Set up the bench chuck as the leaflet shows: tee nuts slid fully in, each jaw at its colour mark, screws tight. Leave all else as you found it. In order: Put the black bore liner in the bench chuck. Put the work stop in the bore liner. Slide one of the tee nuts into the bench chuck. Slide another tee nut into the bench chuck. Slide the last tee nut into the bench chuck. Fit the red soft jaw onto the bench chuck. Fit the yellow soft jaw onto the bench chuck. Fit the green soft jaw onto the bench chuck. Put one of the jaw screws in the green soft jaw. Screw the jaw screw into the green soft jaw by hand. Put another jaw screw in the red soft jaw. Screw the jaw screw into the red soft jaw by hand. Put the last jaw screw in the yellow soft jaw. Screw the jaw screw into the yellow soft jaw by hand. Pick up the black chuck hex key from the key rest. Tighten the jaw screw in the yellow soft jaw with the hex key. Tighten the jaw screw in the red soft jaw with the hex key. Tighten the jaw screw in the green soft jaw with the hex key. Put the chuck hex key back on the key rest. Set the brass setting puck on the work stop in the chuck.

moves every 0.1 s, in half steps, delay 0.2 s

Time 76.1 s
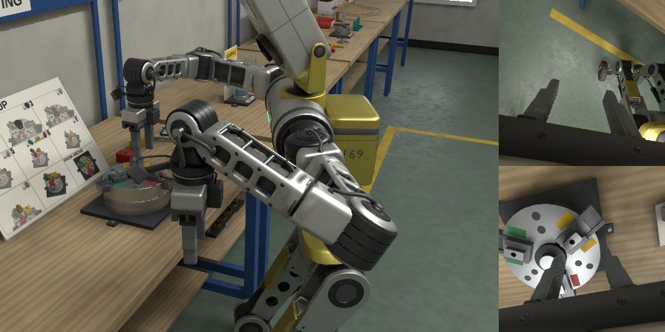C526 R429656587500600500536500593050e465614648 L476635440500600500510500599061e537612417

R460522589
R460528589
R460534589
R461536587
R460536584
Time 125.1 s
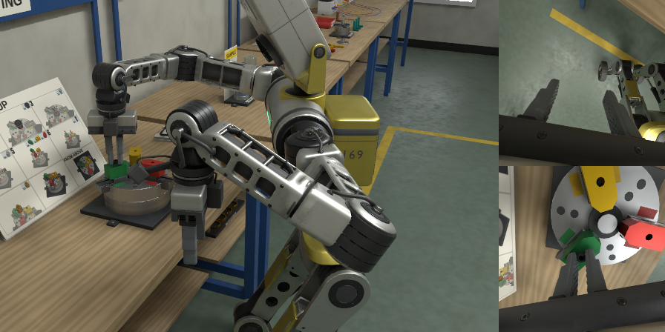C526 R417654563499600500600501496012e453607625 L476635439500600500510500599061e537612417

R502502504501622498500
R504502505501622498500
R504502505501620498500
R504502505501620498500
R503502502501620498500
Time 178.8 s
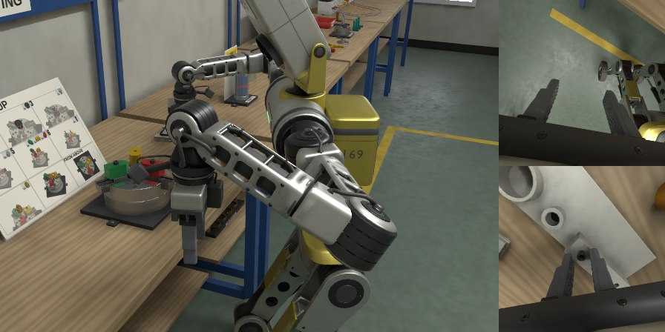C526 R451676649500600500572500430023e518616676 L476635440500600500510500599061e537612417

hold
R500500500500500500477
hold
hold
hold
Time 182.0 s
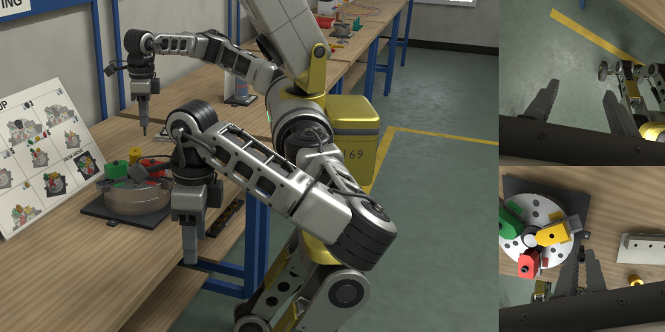C526 R429641595501600500487500599011e471602653 L476635440500600500510500599061e537612417

R483514460499446502500
R491520474500466500500
R494520487500482500500
R498514496
hold
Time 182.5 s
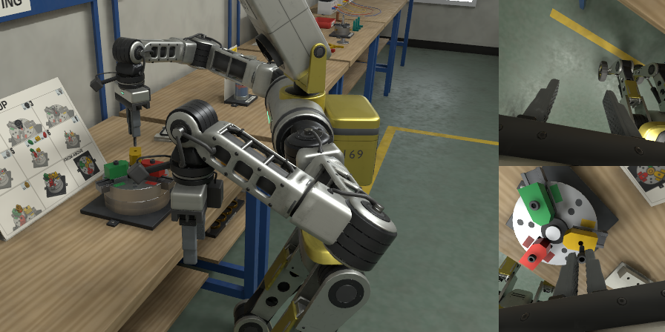C526 R425644584500600500443500582011e463603644 L476635440500600500510500599061e537612417

hold
R500500500
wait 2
R500502500
R500506500
R500510500
R500516500
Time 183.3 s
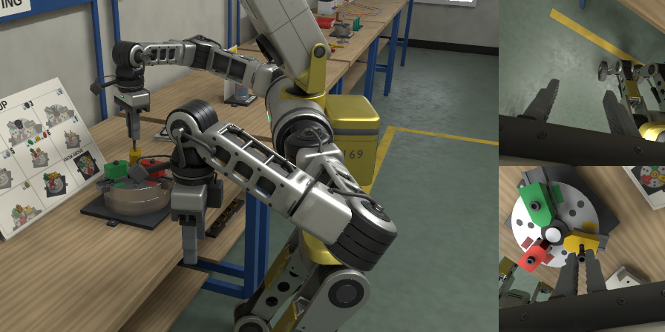C526 R425646584500600500441500581011e463604644 L476635440500600500510500599061e537612417

R500520500
R500524500
R502526501
R502520501
R500514500
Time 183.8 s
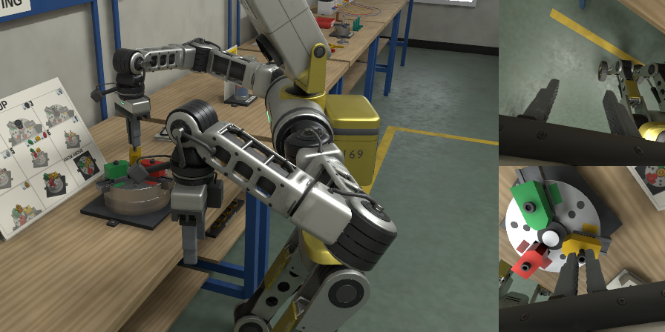C526 R425651584500600500442500581011e463606644 L476635440500600500510500599061e537612417

hold
hold
R500502500500550500500e502492501
R499502497500600500500
R499502497500620500500
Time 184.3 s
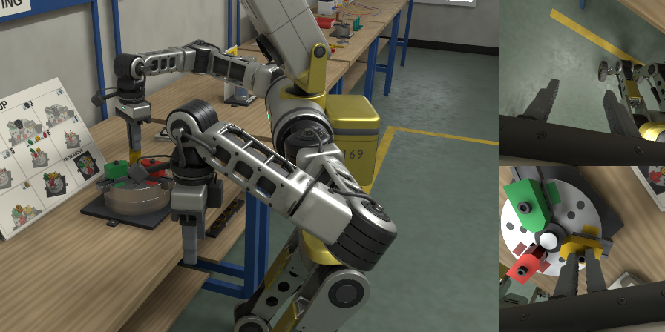C526 R425653584500600500445500583011e463608645 L476635440500600500510500599061e537612417

R501502498500620500500
R501502498499620502500e503490502
R500502500499620502500
R500502500498620499500
R498502499498622499500
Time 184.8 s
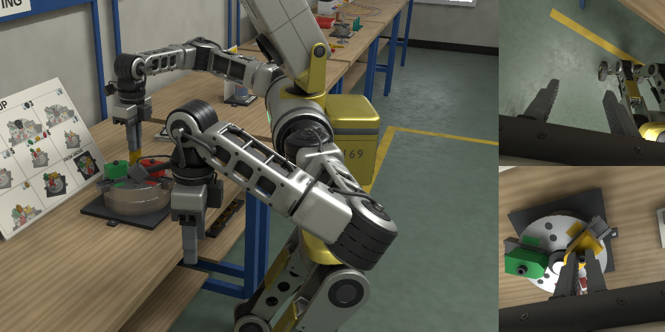C526 R425653584499600500549500587011e463606645 L476635440500600500510500599061e537611417

R499502497500622500500
R501502498500620500500e501488498
R501502498500620500500
R501502498500620500500
R501502498500620500500
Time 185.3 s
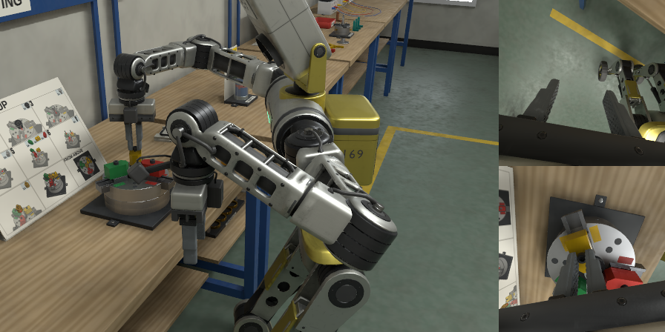C526 R425654584500600500600500493011e464604644 L476635440500600500510500599061e537612417

R501502498500620500500
R501502498500622500500e503486499
R501502498500622500500
R501500498498620499500
R501500498498620499500
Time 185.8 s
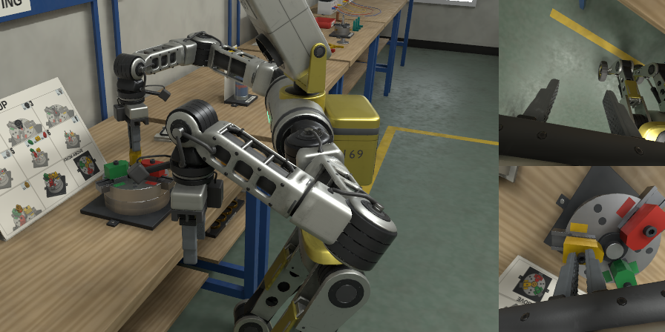C526 R425654584500600501537501407011e464601644 L476635440500600500510500599061e537612417

R498500499500620500500
R498500499500620500500
R500500500500622500500e503486499
R501500498500622500500
R501500498500620500500
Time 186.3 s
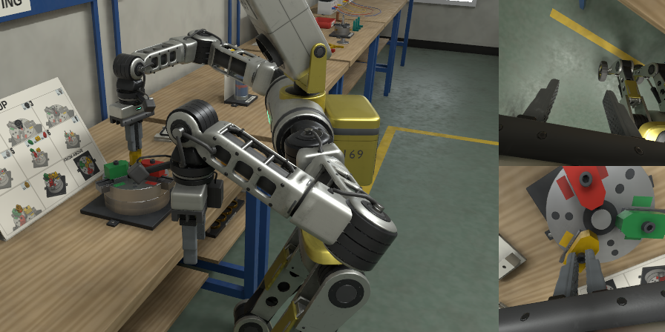C526 R425654584500600500433501426011e464600644 L476635440500600500510500599061e537612417

R501500498500612500500
R500502500500570500500
R500502500500526500500
hold
hold
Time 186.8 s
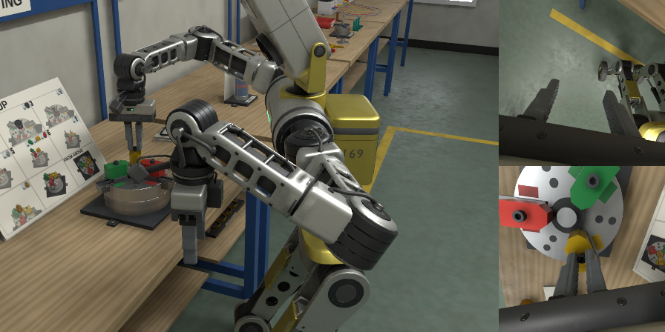C526 R425654584500600500400500504011e465597644 L476635440500600500510500599061e537611417

R500502500500500500514
R500502500500500500507
hold
hold
R500498500500492500500
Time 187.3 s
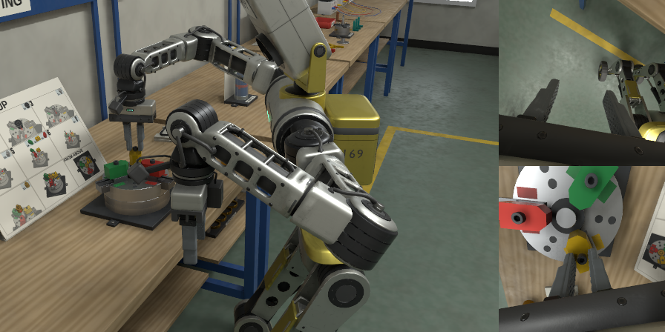C526 R425654584500600500400500505018e465597644 L476635440500600500510500599061e537611417

R500498500500450500500
R500500500500406500500
R500502500500384500500e498506499
R500500500500380500500
R500498500500378500500
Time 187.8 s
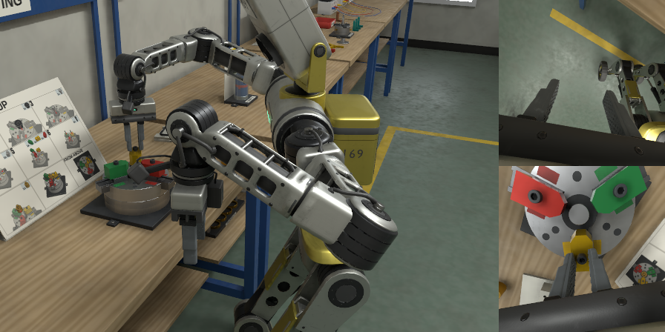C526 R425654584500600500409500460018e465598644 L476635440500600500510500599061e537611417

R500500500500378500500
R500502500500380500500
R500500500500380500500e501504503
R500500500500380500500
R500500500500380500500
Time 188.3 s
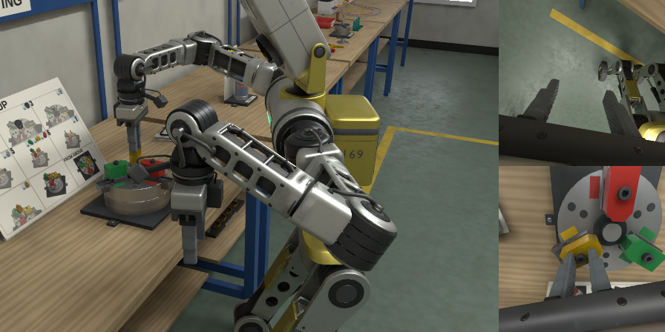C526 R425654584500600500497500400018e464601644 L476635440500600500510500599061e537612417

R500500500500378500500
R499500502500378500500
R500500500500380500500
R500500500500380500500e500500500
R500500500500380500500
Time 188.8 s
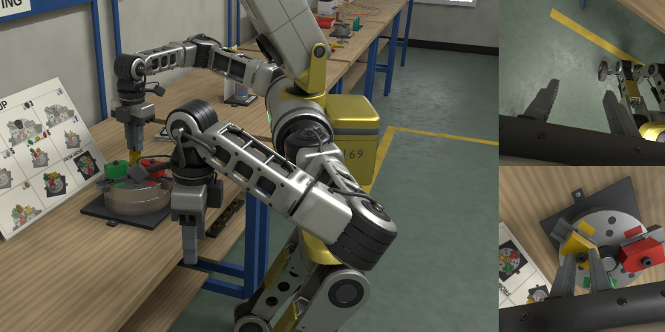C526 R425654584500600500589500454018e464603644 L476635440500600500510500599061e537611417

R500500500500380500500
R500500500500378500500
R500500500500378500500
R498500499500380500500
R500500500500380500500e500502500
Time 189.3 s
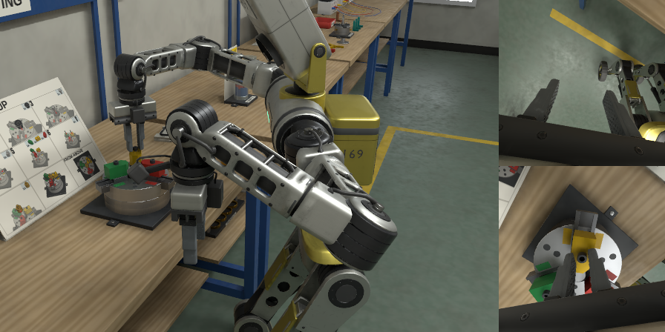C526 R425654584500600500580500560018e464605645 L476635440500600500510500599061e537611417

R500500500500380500500
R500500500500380500500
R500502500500378500500
R500500500500386500481
R500500500500430500500
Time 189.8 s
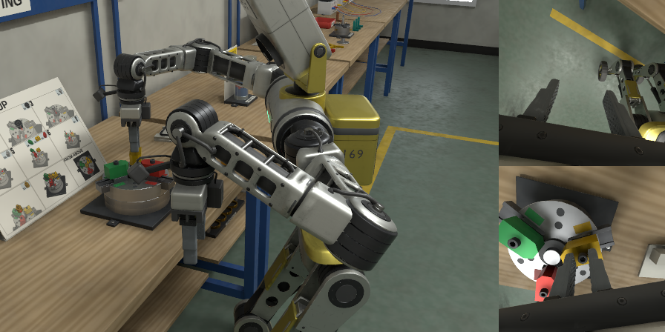C526 R425654584500600500481500598018e463607645 L476635440500600500510500599061e537611417

R500500500500474500500
hold
R500500500500508500500
R500500500500550500500e499490497
R500500500500596500500
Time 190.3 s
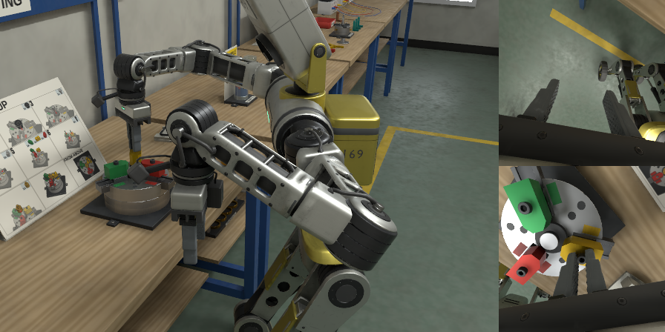C526 R425654584500600499442501581012e463608645 L476635440500600500510500599061e537611417

R500500500500616500500
R500500500500620500500
R501500498500620500500
R501500498500620500500e501486498
R501500498500622500500
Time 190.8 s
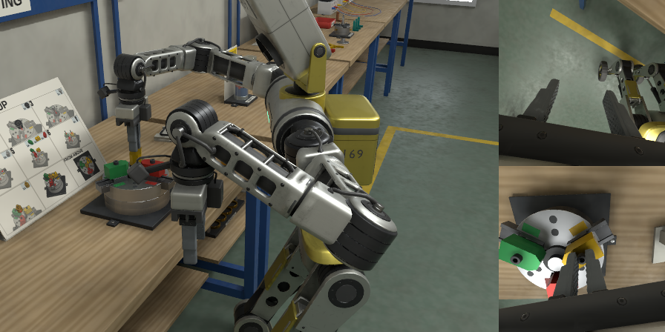C526 R425654584500600500529500596012e463607645 L476635440500600500510500599061e537611417

R501500498498622499500
R501500498498620499500
R501500498500620500500
R501500498500620500500
R500500500500620500500e501488498
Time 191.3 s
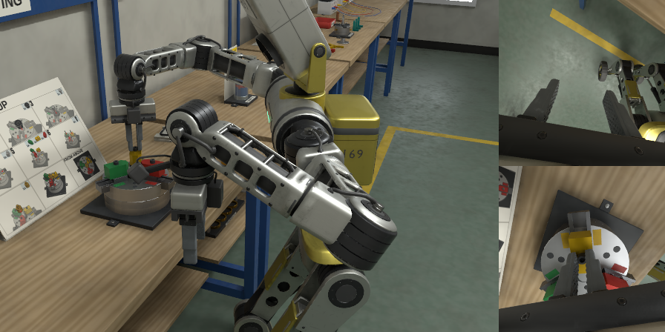C526 R425654584500600500599500516012e464604645 L476635440500600500510500599061e537611417

R498500499498622499500
R499500497500622500500
R501500498500620500500
R501500498499620502500
R500500500499620502500e503488499
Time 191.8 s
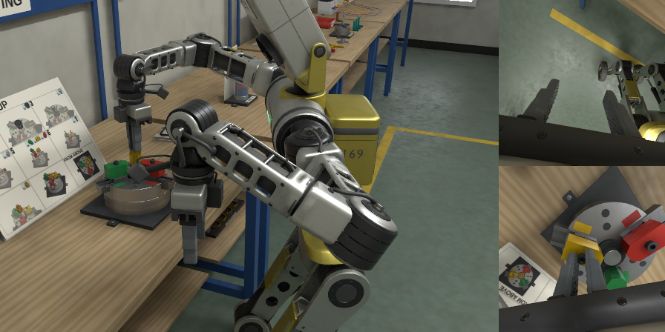C526 R425654584500600501557501418012e464602644 L476635440500600500510500599061e537611417

R498500499500620500500
R498498499500622500500
R501498498500622500500
R501500498500620500500e503486499
R500500500500620500500
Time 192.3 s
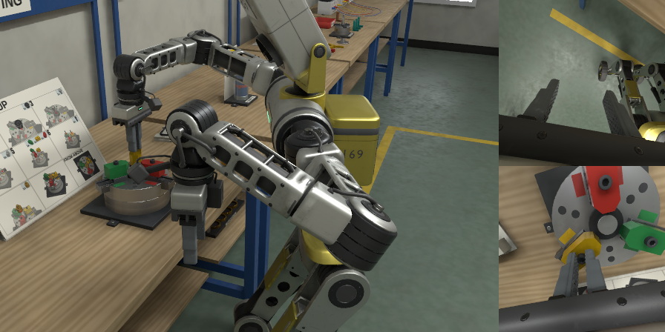C526 R425654584500600501450501413011e464600644 L476635440500600500510500599061e537612417

R500500500500622500500
R500500500500614500500
R500498500500570500500
R500498500500526500500
hold
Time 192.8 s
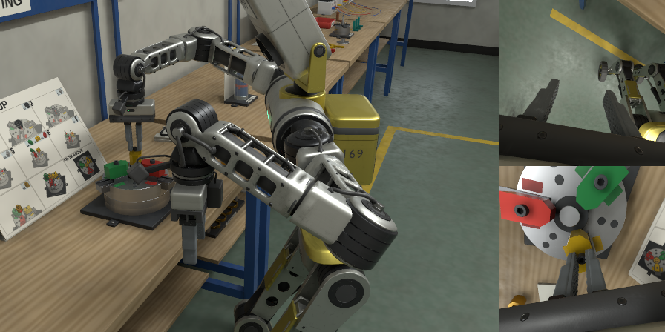C526 R425654584500600500400500500012e465597644 L476635440500600500510500599061e537611417

hold
R501500498500498500514
R501500498500498500507
hold
hold
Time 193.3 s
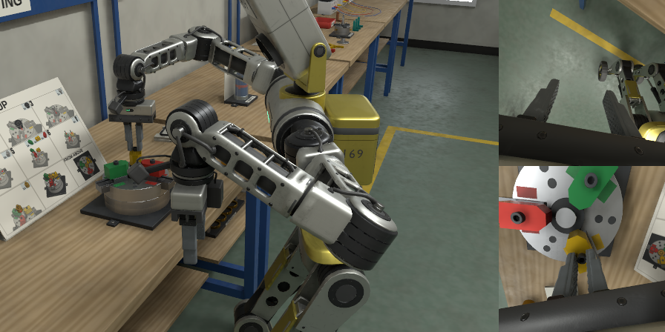C526 R425654584500600500400500505023e465597644 L476635440500600500510500599061e537611417

R499500502500492500500
R499500502500452500500
R500500500500406500500
R500500500500384500500e501506503
R500500500500380500500
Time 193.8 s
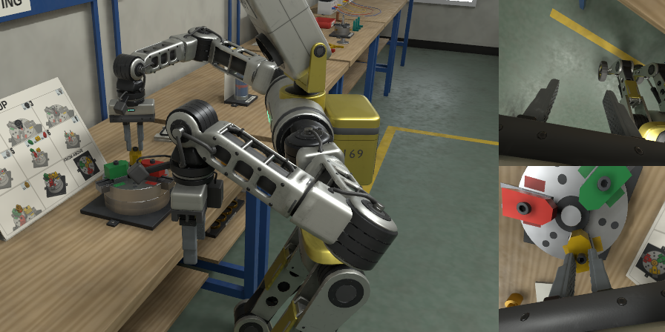C526 R425654584500600500402500480019e465598644 L476635440500600500510500599061e537611417

R500500500500380500500
R500500500500378500500
R500500500500378500500
R500500500500380500500e498504499
R500500500500380500500
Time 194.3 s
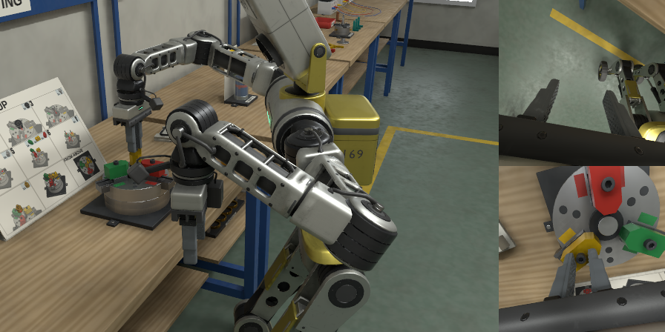C526 R425654584500600500475500403019e464600644 L476635440500600500510500599061e537612417

R500500500500380500500
R500500500500380500500
R500500500500380500500
R500500500500378500500e498504499
R500500500500378500500
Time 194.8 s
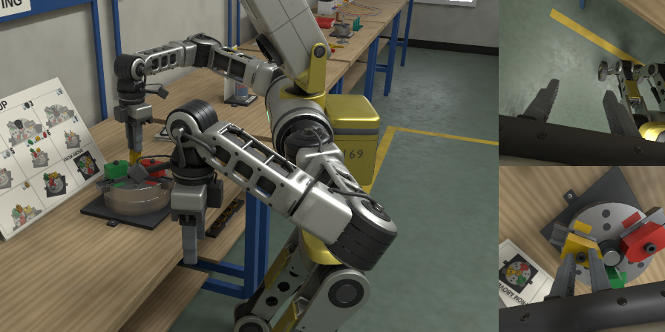C526 R425654584500600500576500435019e464603644 L476635440500600500510500599061e537612417

R500500500500380500500
R500500500500380500500
R500500500500380500500
R500500500500380500500e500502500
R500502500500378500500
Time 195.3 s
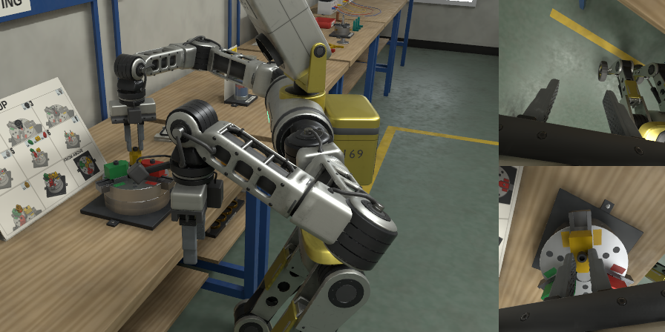C526 R425654584500600500591501540019e464605645 L476635440500600500510500599061e537611417

R500500500500378500500
R500500500500380500500
R500500500500380500500
R500500500500380500500e500500500
R500500500500388500481
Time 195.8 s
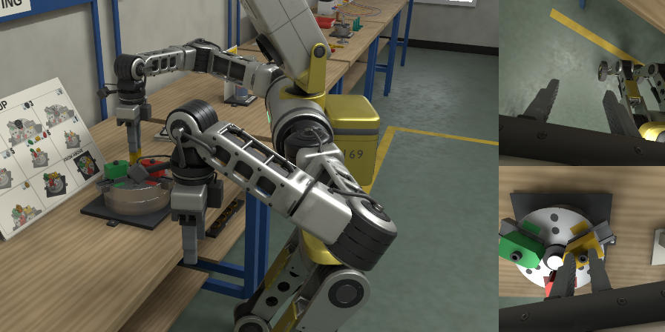C526 R425654584500600499503501600019e463607645 L476635440500600500510500599061e537612417

R500500500502428501500
hold
R500500500500496500500
R500500500500508500500
R500500500500550500500
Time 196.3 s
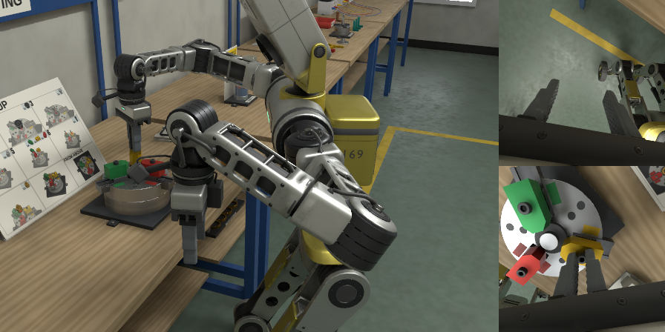C526 R425654584500600500442500581011e463607645 L476635440500600500510500599061e537612417

R500500500500594500500
R500500500500616500500
R500500500500620500500
R500500500500622500500e502492501
R501500498498622499500
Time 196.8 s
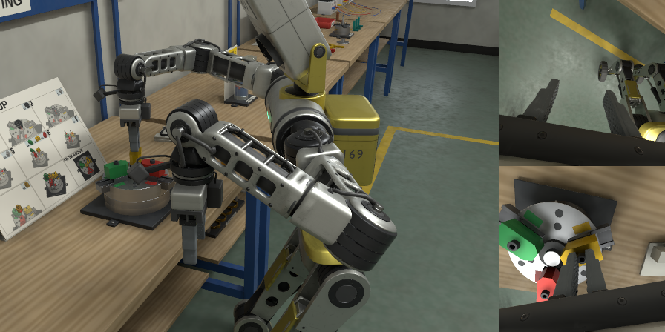C526 R425654584500600500507500600011e463607645 L476635440500600500510500599061e537612417

R501500498498620499500
R500500500500620500500e503490502
R500500500500620500500
R501500498500620500500
R501500498500622500500
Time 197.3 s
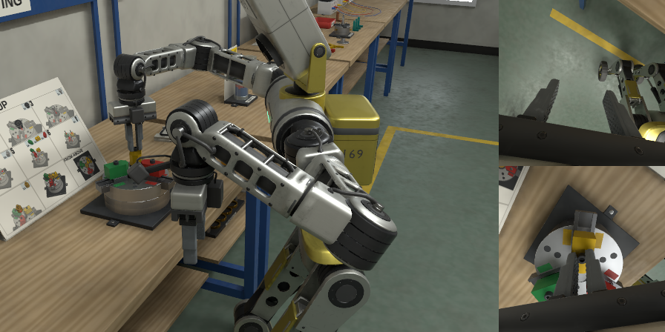C526 R425654584500600500593500537011e464605645 L476635440500600500510500599061e537611417

R501500498500622500500e501488498
R501500498500620500500
R501500498500620500500
R498500499498620499500
R498500499498620499500
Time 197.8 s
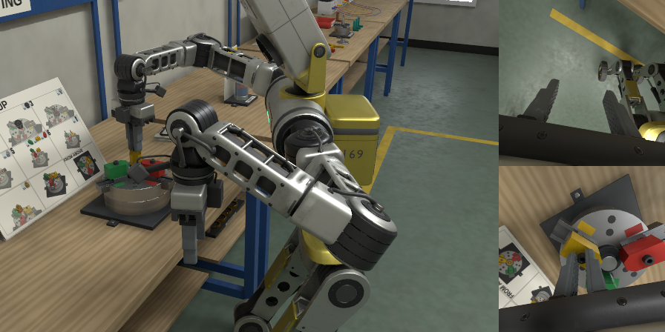C526 R425654584500600501574501433011e464603644 L476635440500600500510500599061e537612417

R500500500500622500500e503486499
R501500498500622500500
R501500498500620500500
R500500500500620500500
R500500500500620500500
